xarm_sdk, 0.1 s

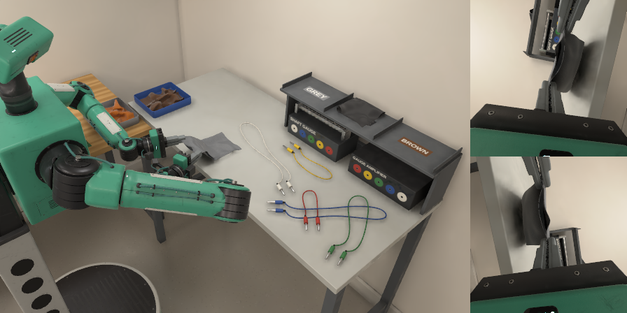R 556 -63 916, 95 32 -4, 4 1 100, 2. L 559 47 923, 94 -35 -1, -2 -2 -100, 2. Base. Camera -92 -1069 1891, 49 59 -64, 77 -64 0
right.set_servo_cartesian([556.4, -63.2, 916.0, 92.5, -0.4, 108.8])
right.set_gripper_position(16)
left.set_servo_cartesian([558.8, 46.9, 922.7, -90.5, -1.6, -110.6])
left.set_gripper_position(17)
base.move(0.0, 0.0, 0.0)

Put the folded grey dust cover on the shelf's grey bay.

right.set_servo_cartesian([571.7, -63.1, 946.7, 95.6, -1.5, 108.2])
right.set_gripper_position(0)
left.set_servo_cartesian([574.2, 47.0, 954.4, -93.6, -2.7, -111.0])
left.set_gripper_position(0)
base.move(-0.2, 0.0, 0.0)
